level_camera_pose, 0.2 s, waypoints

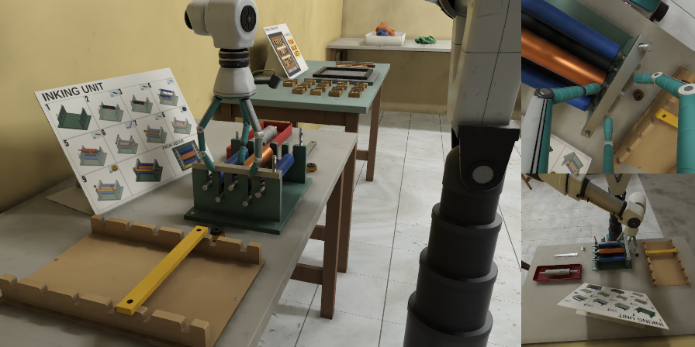R -51 329 887, 0 100 0, -34 0 -94, 70, tips 0 -20 199, 45 26 199, -45 26 200. Camera 457, 0 37 93, 100 0 0
R487582472500600500466500406070t500500500i500500500m500500500

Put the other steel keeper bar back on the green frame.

R488578473500600500467500406070t500500499
